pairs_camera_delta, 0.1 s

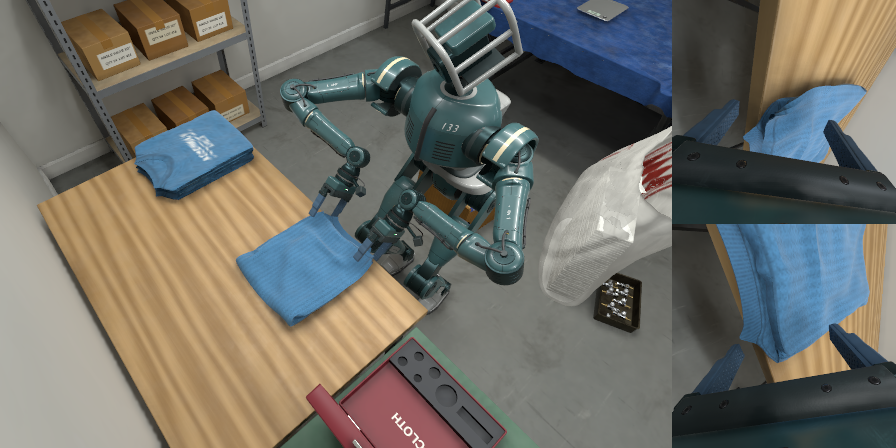R -38 -31 1339, -51 83 25, -54 -7 -84, 110. L 93 95 1244, -58 76 30, -52 -6 -85, 110. Base. Camera 1871, 0 -60 -80

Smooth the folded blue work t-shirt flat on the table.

R: position x=+1 y=+13 z=+20 rotation rx=+0.1 ry=+0.0 rz=+0.0 | L: position x=+1 y=+14 z=+19 rotation rx=-0.5 ry=-0.2 rz=-0.5 | base forward=+0 left=+0 turn_left=+0.0
